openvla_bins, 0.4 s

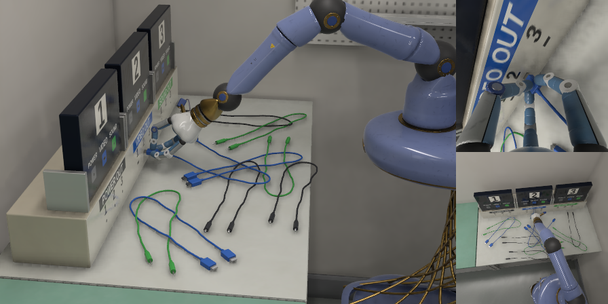R -196 -7 1899, -77 54 34, 62 74 25, 10, tips 0 -7 141, 16 4 145, -16 3 144. Base. Camera 1645, 1 -91 -42

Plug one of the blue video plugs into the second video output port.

125 128 128 128 128 128 0 128 127 129 127 128 127 128 128 128 128 128 128
